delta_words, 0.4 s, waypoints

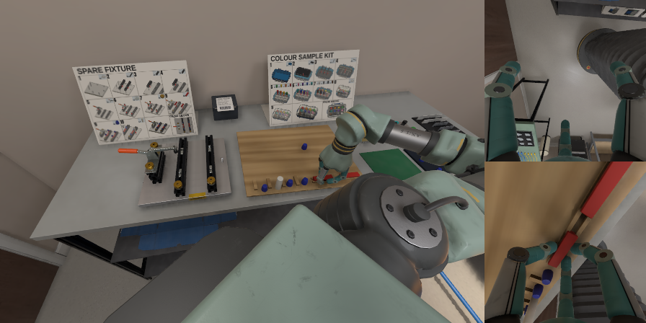R 290 523 380, 0 100 0, 12 0 -99, 21, tips 0 -24 147, 14 9 147, -12 9 148. L -438 225 -93, 0 100 0, 73 0 68, 142, tips 0 82 147, 71 -41 147, -71 -41 147. Base. Head -43 49. Camera 549, 0 75 66, 100 0 0

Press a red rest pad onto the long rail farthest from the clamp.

R up 4 away 1 tipaway 0 close 21t500500500i493494499m508494499 L away 1 B500500500
